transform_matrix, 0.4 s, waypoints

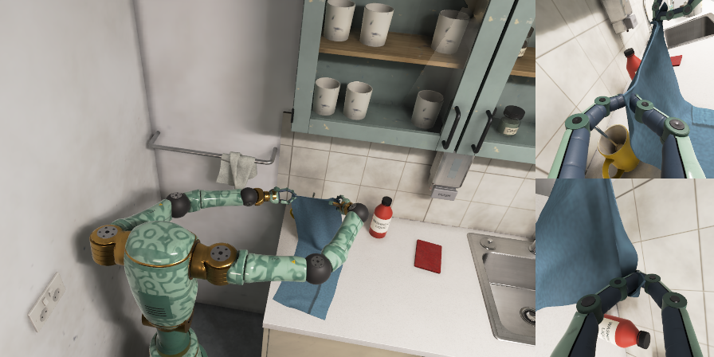R 427 -494 281, 79 35 -50, 57 -11 82, 0, tips 0 7 93, 0 9 98. L 449 -340 264, 36 -93 -10, -84 -28 -45, 0, tips 0 6 97, 0 -3 95. Camera -732 -383 1307, 77 9 -64, 16 -99 5
right matrix: -0.228 0.567 0.791 0.427 0.932 -0.108 0.346 -0.494 0.281 0.816 -0.504 0.281; gripper: 0.000; thumb: 0.000 0.007 0.093; index: 0.000 0.009 0.098
left matrix: -0.395 -0.845 0.361 0.449 -0.246 -0.282 -0.927 -0.340 0.885 -0.455 -0.096 0.264; gripper: 0.000; thumb: 0.000 0.006 0.097; index: 0.000 -0.003 0.095

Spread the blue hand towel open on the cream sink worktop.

right matrix: -0.230 0.584 0.779 0.382 0.938 -0.079 0.337 -0.507 0.258 0.808 -0.530 0.244; thumb: 0.000 0.031 0.064; index: 0.000 -0.034 0.037
left matrix: -0.436 -0.851 0.291 0.411 -0.251 -0.196 -0.948 -0.350 0.864 -0.487 -0.129 0.220; thumb: 0.000 -0.032 0.060; index: 0.000 0.034 0.042
